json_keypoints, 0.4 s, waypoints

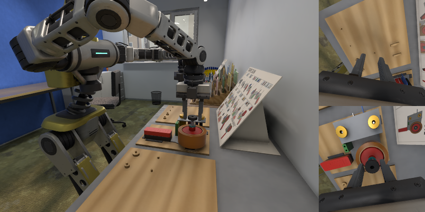R 488 -31 112, 1 1 -100, 100 -2 1, 41. L 404 291 121, 0 1 -100, 85 -53 0, 33. Base. Camera 542 -583 323, -29 91 -30, 95 30 -2
{"right": {"points": [487.5, -31.8, 231.7, 457.6, -30.2, 111.5, 518.6, -31.3, 111.9]}, "left": {"points": [404.1, 290.1, 241.3, 426.4, 276.5, 121.2, 381.4, 305.0, 121.4]}, "base": [0.0, 0.0, 0.000]}

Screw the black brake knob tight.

{"right": {"points": [488.9, -31.4, 231.6, 470.0, -55.0, 111.5, 506.6, -6.2, 111.6]}, "left": {"points": [404.2, 289.8, 241.2, 426.4, 276.3, 121.1, 381.4, 304.7, 121.3]}}
